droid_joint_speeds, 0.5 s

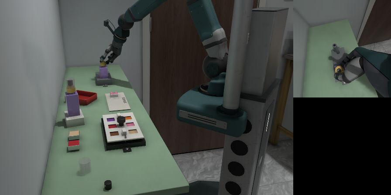R joints -2 17 106 30 95, 631 53 911, 39 61 -69, 24 -79 -57, 15, tips 15 25 124, 15 67 125, 6 43 67. Torso joints 480. Camera -290 989 1218, 54 -76 -36, -82 -57 0

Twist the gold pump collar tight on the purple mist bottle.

[0.01, 0.03, -0.11, 0.08, -0.61, 0.77, -0.001, -0.011, 0.001, 0.000, 0.013, 0.001, 0.000, 0.000, 0.006, 0.000]
